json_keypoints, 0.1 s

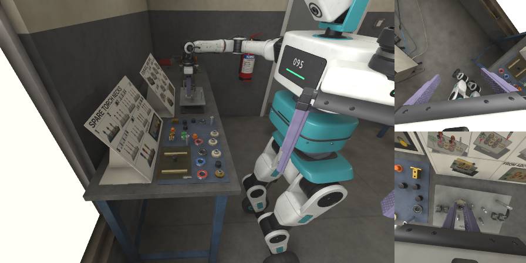R 451 -480 97, 0 0 -100, -7 -100 0, 21. L 306 378 323, 0 0 -100, 76 -65 0, 128. Base. Camera 532 523 542, -11 -80 -59, -99 13 1
{"right": {"points": [450.8, -479.6, 216.7, 452.1, -459.6, 96.7, 449.1, -500.1, 96.8]}, "left": {"points": [306.2, 377.4, 442.7, 362.5, 329.4, 322.7, 250.3, 425.9, 322.7]}, "base": [0.0, 0.0, 0.000]}

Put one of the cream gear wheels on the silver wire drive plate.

{"right": {"points": [450.6, -479.6, 214.9, 451.9, -462.6, 94.8, 449.3, -497.2, 94.9]}, "left": {"points": [306.1, 377.3, 442.7, 362.4, 329.3, 322.7, 250.3, 426.0, 322.7]}}
